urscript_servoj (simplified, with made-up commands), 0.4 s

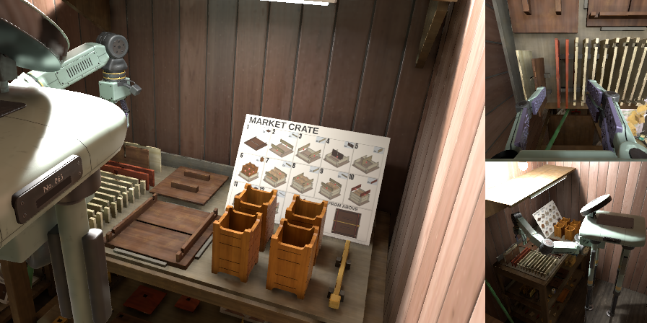R joints -56 111 72 79 72 110 69, 747 119 211, 0 0 -100, -99 16 0, 71. Torso joints 603. Base. Camera -379 -470 663, 90 15 -41, 19 -98 6
servoj([-0.9759, 1.9391, 1.2603, 1.3793, 1.2483, 1.9223, 1.2090])
rq_move(104)
set_torso([0.603])
set_base([0.000, 0.000, 0.0000])

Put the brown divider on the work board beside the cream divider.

servoj([-1.0980, 1.9612, 1.1555, 1.6017, 1.1340, 1.9426, 1.0581])
rq_move(51)
